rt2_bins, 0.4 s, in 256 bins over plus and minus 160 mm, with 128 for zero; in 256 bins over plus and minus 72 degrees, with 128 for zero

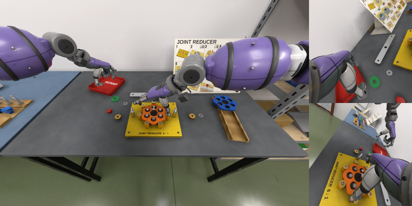R 475 -9 77, -2 -2 -100, 37 93 -2, 96, tips 15 -8 124, 27 143 98, 4 131 118, -10 35 63. L 632 237 117, 0 0 -100, -86 51 0, 35, tips 15 -12 111, 15 -82 112, 6 -43 74, -10 -41 66. Base. Head 0 45. Camera 183 0 414, 71 0 -71, 0 -100 0

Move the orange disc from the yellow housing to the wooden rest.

0 128 128 128 128 128 133 0 128 128 128 128 128 128 128 128 128 128 128 128 128 128 128 128 128 128 161 128 128 128 128 128 128 128 128 128 128 128 128 128 128 128 128 128
